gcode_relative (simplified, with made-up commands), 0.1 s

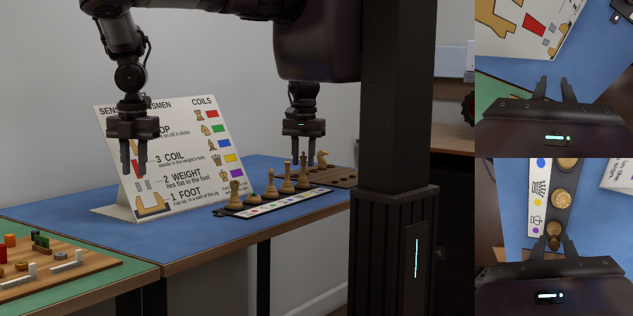R 343 -224 78, 0 0 -100, 92 39 0, 34. L 360 327 127, 0 -1 -100, -87 -50 0, 28. Base. Camera -912 1190 429, 72 -67 -18, -68 -73 0

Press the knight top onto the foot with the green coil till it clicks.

G4 P0
